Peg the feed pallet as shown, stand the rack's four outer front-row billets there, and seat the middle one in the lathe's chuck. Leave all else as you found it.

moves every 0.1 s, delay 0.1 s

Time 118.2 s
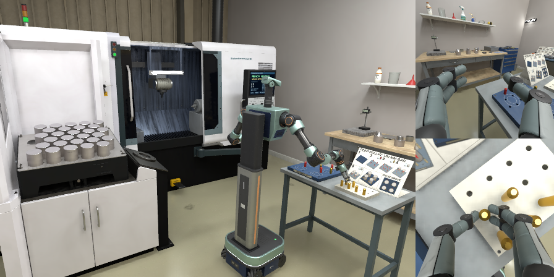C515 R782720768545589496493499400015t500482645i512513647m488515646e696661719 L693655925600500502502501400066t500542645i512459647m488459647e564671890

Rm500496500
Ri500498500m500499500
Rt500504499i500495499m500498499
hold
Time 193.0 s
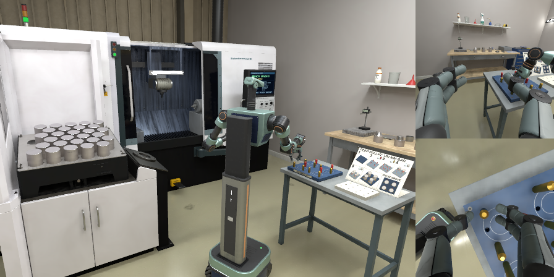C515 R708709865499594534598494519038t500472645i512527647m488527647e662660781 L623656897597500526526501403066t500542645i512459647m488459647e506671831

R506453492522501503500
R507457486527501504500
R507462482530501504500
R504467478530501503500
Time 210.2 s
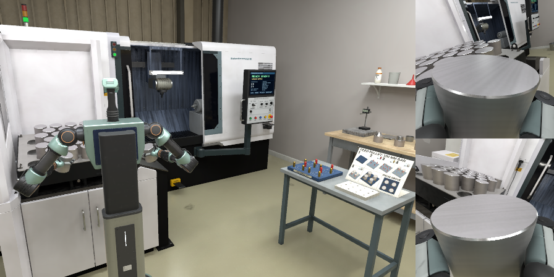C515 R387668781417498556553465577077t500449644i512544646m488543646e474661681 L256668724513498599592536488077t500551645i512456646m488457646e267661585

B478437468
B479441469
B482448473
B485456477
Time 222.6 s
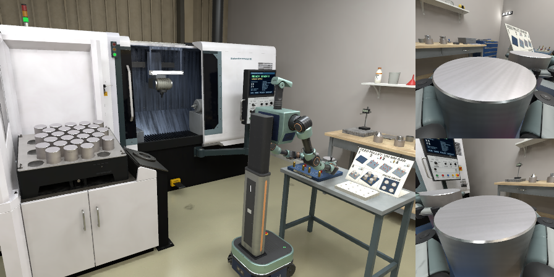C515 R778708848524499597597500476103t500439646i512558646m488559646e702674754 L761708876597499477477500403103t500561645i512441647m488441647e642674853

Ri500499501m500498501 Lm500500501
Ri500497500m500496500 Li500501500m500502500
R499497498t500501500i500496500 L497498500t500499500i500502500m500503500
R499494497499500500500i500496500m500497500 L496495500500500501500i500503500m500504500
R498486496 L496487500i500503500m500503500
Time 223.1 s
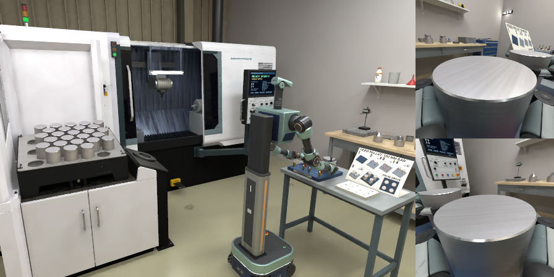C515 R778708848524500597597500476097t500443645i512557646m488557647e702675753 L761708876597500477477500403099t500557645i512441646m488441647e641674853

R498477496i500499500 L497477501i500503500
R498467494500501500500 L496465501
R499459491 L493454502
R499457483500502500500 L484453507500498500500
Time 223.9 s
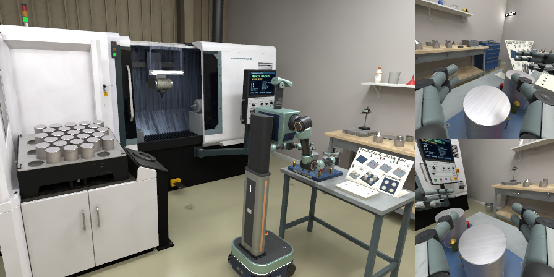C515 R778684838528501596596500472095t500443646i512555647m488555647e693680741 L751683882598502481481500402096t500557645i512444646m488444647e625680850

R498464460501505500500 L459467520500495499500
R498466460501505500500 L461467519500495499500
R498467460501505500500 L462467518500495499500
R498472464501504500500 L467470516500496500500
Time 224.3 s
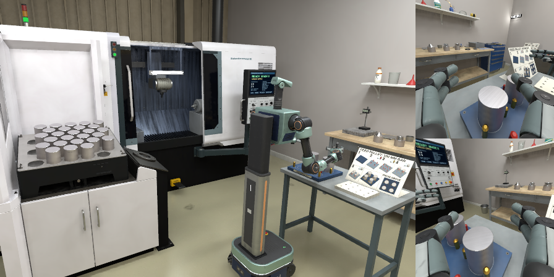C515 R778670821535501594594500465095t500443646i512555647m488555647e691680723 L735670890599502488488500401096t500557645i512444646m488444647e608680857

R498475469501503500500 L471474514500496500500
R499481478500503500500 L479481511
R499486485 L486486507500498499500
R499492492 L492492504
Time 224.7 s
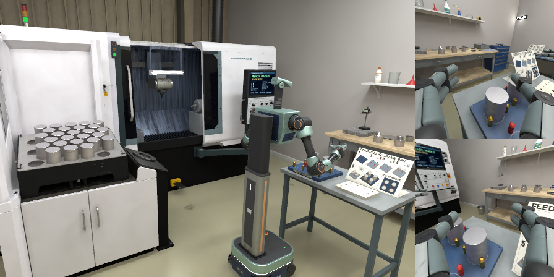C515 R777660808539501592592501461095t500443646i512555647m488555647e693674706 L723660896600502493493500400096t500557645i512444646m488444647e593674868

hold
hold
hold
B499500501
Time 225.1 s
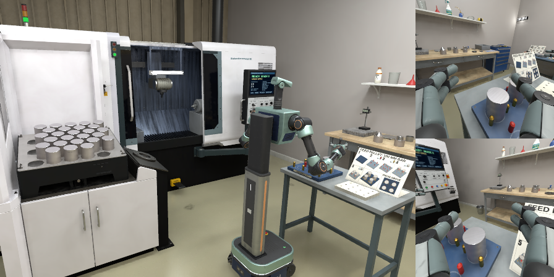C515 R777658807540501592592501460095t500443646i512555647m488555647e694673702 L721658897600501494494500400096t500557645i512444646m488444647e590672870

B494501504
L499499499 B486502509
B477504515
B469505521
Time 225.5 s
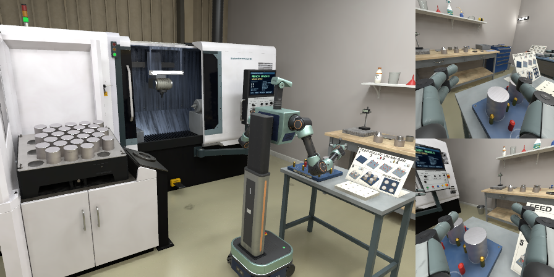C515 R775659808539501592592501461095t500443646i512555647m488555647e693673702 L718659898600502495495500400096t500557645i512444646m488444647e587672869

B461507526
B454507530
R499499499 B447508534
B441509539
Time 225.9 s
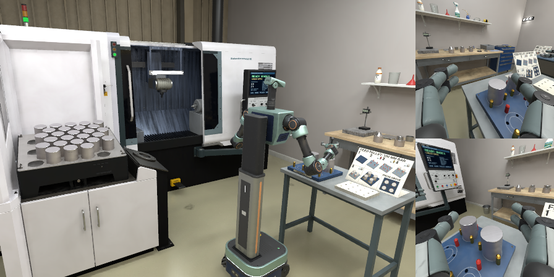C515 R758658812532501595595501468095t500443646i512555647m488555647e684672701 L695658898600501502502500400096t500557645i512444646m488444647e566672860

B437509542
B433509545
B429510547
B427510549
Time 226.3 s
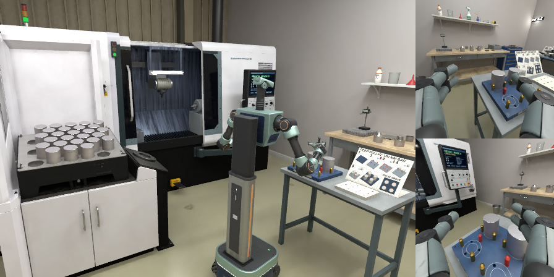C515 R733658816523501597597501477095t500443646i512555647m488555647e669672697 L662658895599501512512500401096t500557645i512444646m488444647e533672842

B426510550
B424510551
B426510549
B428510547
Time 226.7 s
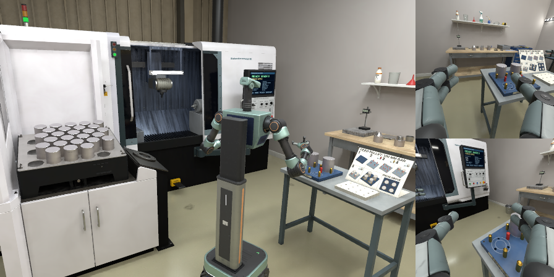C515 R695658818507501600600501493095t500443646i512555647m488555647e652672691 L612658884596501528528500404096t500557645i512444646m488444647e498672815

B432510545
B436510543
B440509540
B447508535
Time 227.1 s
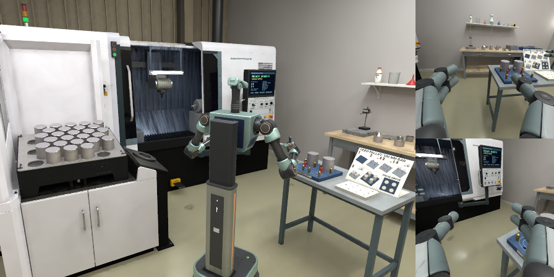C515 R666658814495501600600501505095t500443646i512555647m488555647e636673684 L576658871592501539539500408096t500557645i512444646m488444647e468673786

B453507531
B460506527
B467505522
B474504517
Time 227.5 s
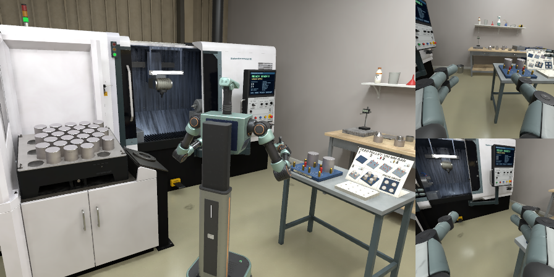C515 R640658808485501599599500515095t500443646i512555647m488555647e627673677 L545658855588501548548500412096t500557645i512444646m488444647e449673763

B484503511
B493501506
B496503504
B495508507
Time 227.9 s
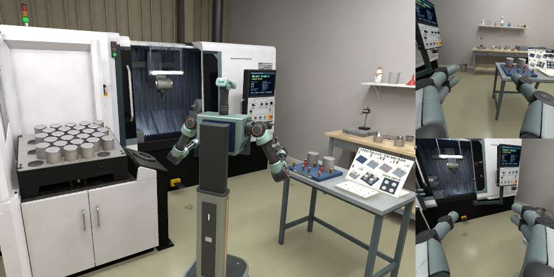C515 R632658806481501598598500519095t500443646i512555647m488555647e623673674 L534658849586501552552500414096t500557645i512444646m488444647e442673754

B490515514
B484523522
R493496497501501499500 B478530528
B473536534
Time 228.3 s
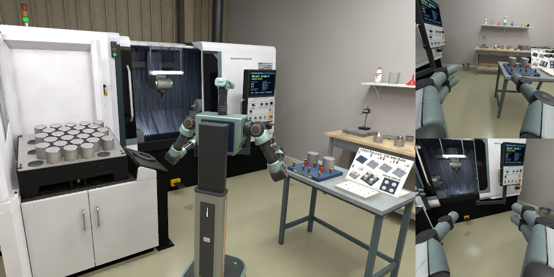C515 R623659810477501597597501523095t500443646i512555647m488555647e618672676 L524659849584502555555500416096t500557645i512444646m488444647e434672749

B469540539
B465546545
B463549548
B459554554
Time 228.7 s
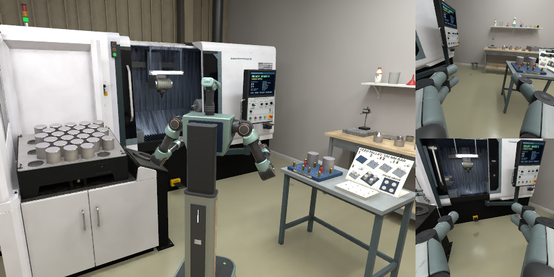C515 R590658814468500595595500532095t500443646i512555647m488555647e599673681 L487658843577501563563500423096t500557645i512444646m488444647e409672734

B457556555
B455559558
R499498497 B454559559
B454559559
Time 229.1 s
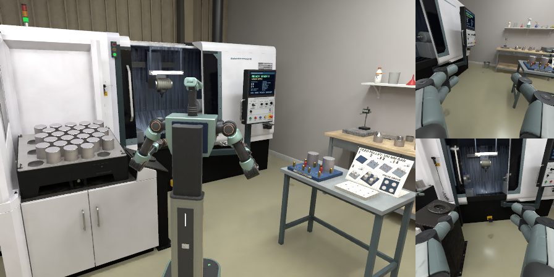C515 R543659816453500589589500547095t500443646i512555647m488555647e573673685 L437658828567501575575500433096t500557645i512444646m488444647e377672708

B453560559
B456557556
B457555555
B459554554
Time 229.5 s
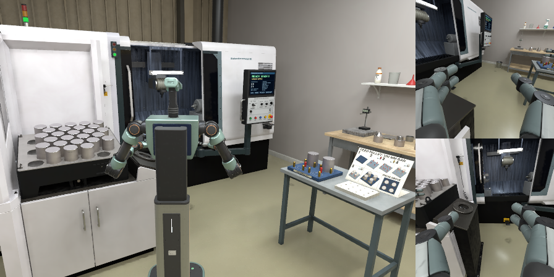C515 R493658808440500580580500560095t500443646i512555647m488555647e545673685 L387658803553501584584500447096t500557645i512444646m488444647e348672675

B462550549
B467544543
B469540540
B475534534
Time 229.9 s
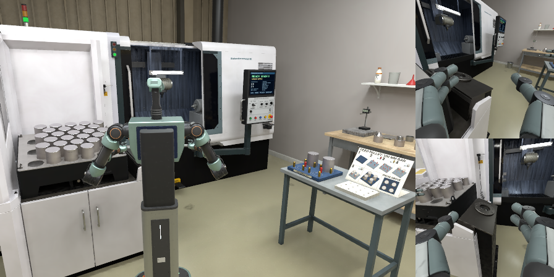C515 R452658796429500570570500571095t500443646i512555647m488555647e521673681 L348658775541501591591500459096t500557645i512444646m488444647e327672644

B480527527
B485522521
B490515514
B495507507
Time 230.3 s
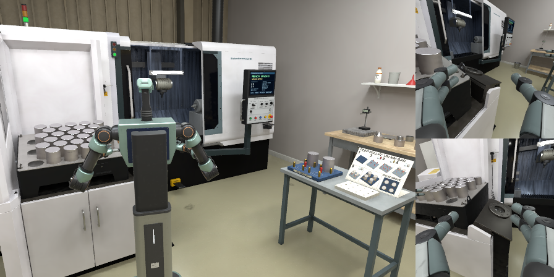C515 R430658786423500564564500577095t500443646i512555647m488555647e507673678 L327658757533501594594500467096t500557645i512444646m488444647e318673624

B499505503
B503511504
B507522509
B509533514
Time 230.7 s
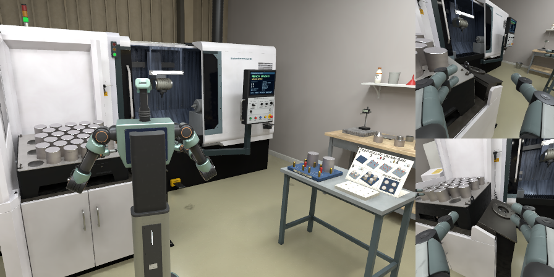C515 R425659785422500563563501578095t500443646i512555647m488555647e503673677 L323658754532501595595500468096t500557645i512444646m488444647e315673621

B511543518
B513553522
B516560525
B517565527
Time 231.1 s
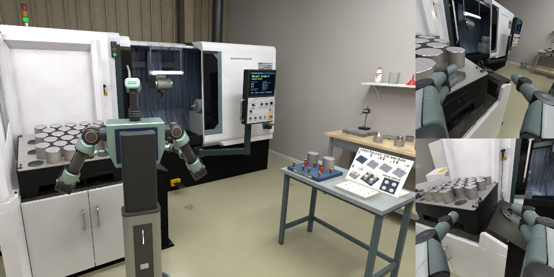C515 R400658784419500559559500581095t500443646i512555647m488555647e484673681 L300658749527501596596500473096t500557645i512444646m488444647e298672615

B517568528
B517570530
B517568529
B517568529
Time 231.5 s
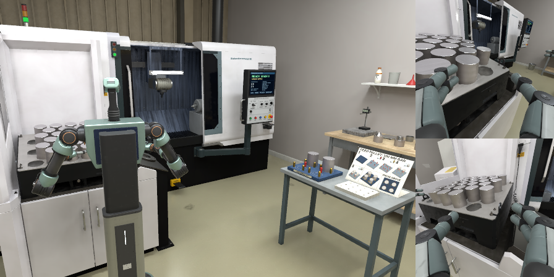C515 R360659782415500552552500585095t500443646i512555647m488555647e452673685 L263659738519501598598500481096t500557645i512444646m488444647e272672605

B516565527
B515558525
B513552522
B511541518
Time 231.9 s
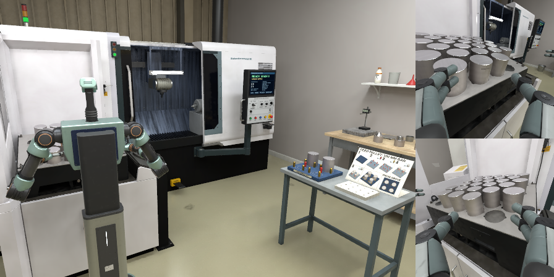C515 R321658775411500546546500589095t500443646i512555647m488555647e421673686 L227658724511501599599500489096t500557645i512444646m488444647e247672592

B508532514
B506522510
B503512505
hold
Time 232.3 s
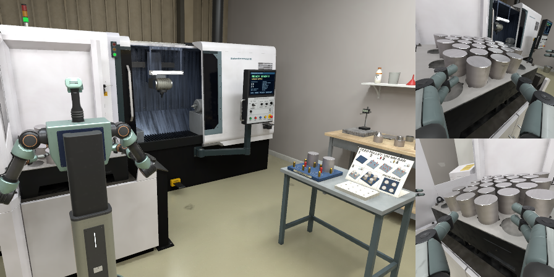C515 R300658770409500542542500591095t500443646i512555647m488555647e404673685 L209659715507501600600500493096t500557645i512444646m488444647e235672584

hold
hold
hold
hold
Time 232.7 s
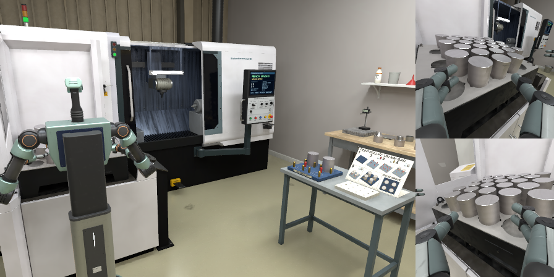C515 R300658770409500542542500591095t500443646i512555647m488555647e403673685 L209658715507501600600500493096t500557645i512444646m488444647e234672584

R489506503502502501500t500498500i500502500m500502500 L499507508502498501500t500502500i500498500m500498500
R479515508504504503500t500494500i500507500m500507500 L500515520505496502500t500506500i500494500m500494500
R467525515506506505500t500494500 L501524535507493503500i500494500
R461530518507507505500 L501528544508491504500
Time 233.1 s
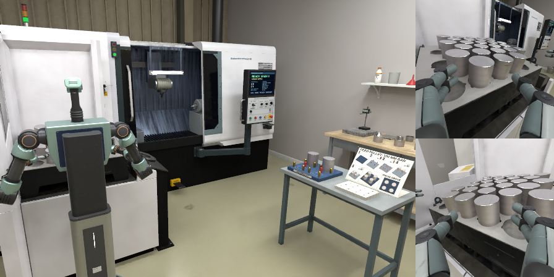C515 R295661771410497544544499590099t500441646i512557647m488558647e395677683 L208661718504498600600501496099t500559645i512442646m488442647e239676589

R457528519507507505500 L501528547508491504500
R458524517506506505500 L501524546507492503500
R462514516505504503500 L499514541505495502500
R466506516503503501500 L498505536503497502500
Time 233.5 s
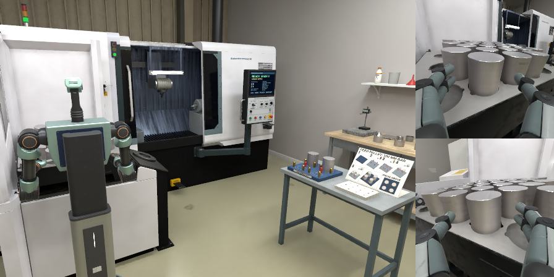C515 R278672780415486551552495585108t500437646i512562647m488562647e369681681 L208672737493487599600506508107t500563645i512439646m488438647e254681611

R471499515 L498499531
R477498513 L499497524
R482496511 L499496520
R485495510 L499496517
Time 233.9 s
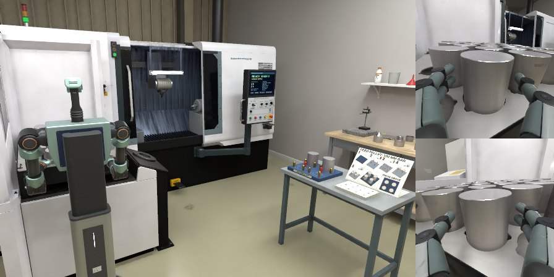C515 R266674786417484553554493584108t500437646i512562647m488562647e356678686 L207673751491484598599507511107t500563645i512439646m488438647e254678625

R487496509 L500496515
R488497507 L500496513
R493498504 L500497508
R498498501
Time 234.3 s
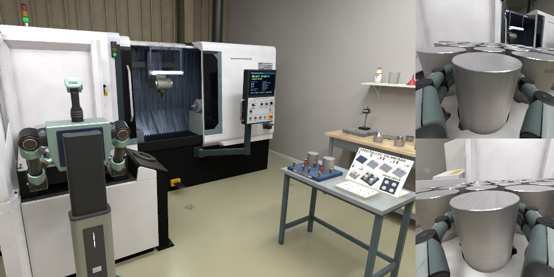C515 R260673790417484553554493584108t500437646i512562647m488562647e351675691 L206672758491484598599507511107t500563645i512439646m488438647e253676631

hold
hold
hold
R498499501t500505500i500496500m500496500 L500499502t500493500i500505500m500504500
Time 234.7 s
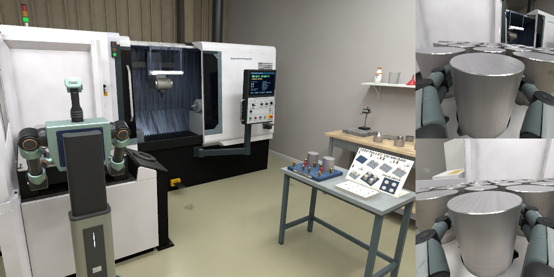C515 R259672791417484553554493584108t500437646i512562647m488562647e350675692 L206672759491484598599507511107t500563645i512439646m488438647e253675632

R495498502t500506500i500495500 L500499506t500492500m500505500
R493497503i500495500m500495500 L501498508i500506500m500505500
R494497503i500495500m500495500 L502498507t500502500i500506500m500505500
R494497503i500495500m500495500 L502497506i500506500m500505500
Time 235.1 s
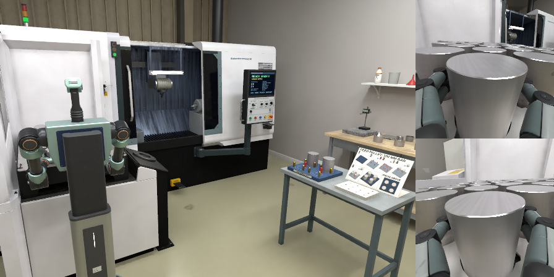C515 R257672792417484553554493584099t500442646i512558647m488558647e348674693 L206672761491484598599507511097t500557645i512443646m488443647e252674634

R495497502t500501500i500495500m500495500 L502497506i500506500m500505500
R496497501t500502500i500495500m500495500 L501498504i500506500m500505500
R497498501t500503500i500495500m500495500 L501499504i500506500m500505500
R497498501t500503500i500499500m500495500 L501499504t500503500i500501500m500505500
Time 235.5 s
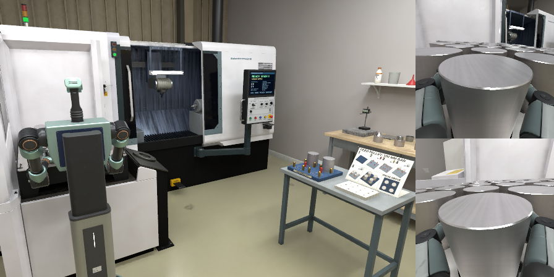C515 R255672793417484553554493584091t500445646i512552646m488553647e347673694 L206672763491484598599507511091t500557645i512450646m488448646e252673636

R497499501t500503500m500501500 L502498505m500505500
R497499501t500504500 L502498505m500505500
R497499501t500512500i500488500m500489500 L502497505t500502500i500501500m500501500
R497498501t500526498i500475499m500474499 Lt500484500i500512500m500510500
